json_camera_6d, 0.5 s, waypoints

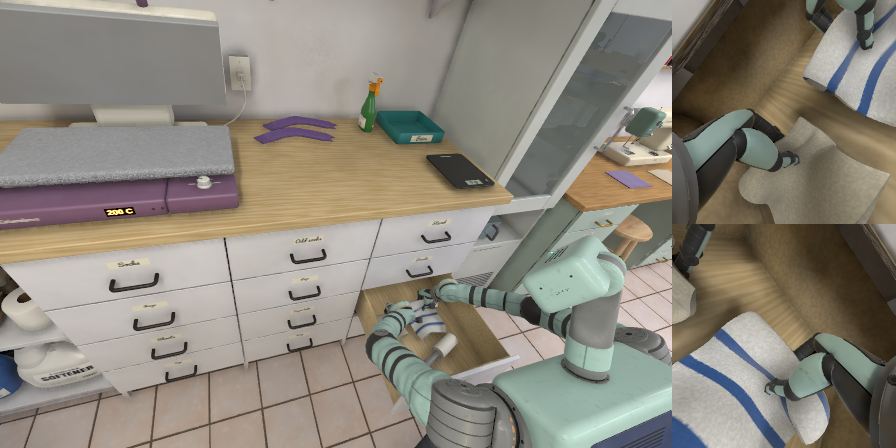R 375 359 1330, -5 84 54, -46 -50 74, 6, tips 14 23 106, 18 42 105, 3 41 107. L 222 399 1263, -8 79 61, 15 61 -78, 0, tips 13 -31 105, 18 -44 106, 3 -43 108. Base. Camera 1133, 13 -74 -66
{"right": {"position": [0.375, 0.359, 1.330], "rotation": [-0.889, 0.207, -0.409, -0.456, -0.500, 0.736], "gripper": 0.006, "thumb": [0.014, 0.023, 0.106], "index": [0.018, 0.042, 0.105], "middle": [0.003, 0.041, 0.107]}, "left": {"position": [0.222, 0.399, 1.263], "rotation": [0.985, -0.031, 0.170, 0.153, 0.612, -0.776], "gripper": 0.000, "thumb": [0.013, -0.031, 0.105], "index": [0.018, -0.044, 0.106], "middle": [0.003, -0.043, 0.108]}, "base": [0.000, 0.000, 0.000]}

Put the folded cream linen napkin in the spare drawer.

{"right": {"position": [0.374, 0.359, 1.331], "rotation": [-0.886, 0.217, -0.411, -0.462, -0.503, 0.730], "gripper": 0.003, "thumb": [0.013, 0.023, 0.104], "index": [0.018, 0.056, 0.105], "middle": [0.003, 0.059, 0.106]}, "left": {"position": [0.221, 0.398, 1.267], "rotation": [0.985, -0.033, 0.172, 0.152, 0.651, -0.744], "gripper": 0.003, "thumb": [0.013, -0.023, 0.104], "index": [0.018, -0.058, 0.106], "middle": [0.003, -0.057, 0.107]}, "base": [0.000, 0.000, 0.000]}
